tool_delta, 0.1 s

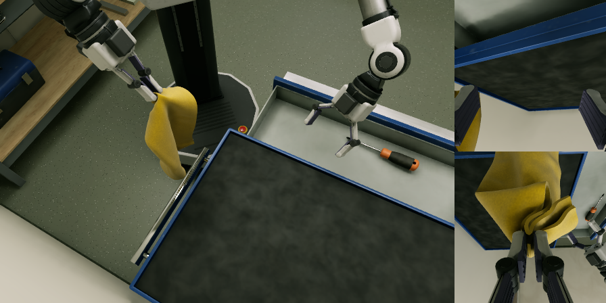R -176 532 430, 49 83 -27, 48 0 88, 7. L 185 717 419, -51 79 -35, 57 0 -82, 96. Camera 1766, -5 88 48, 100 5 0

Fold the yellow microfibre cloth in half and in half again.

R501501502500500500499 L500500500
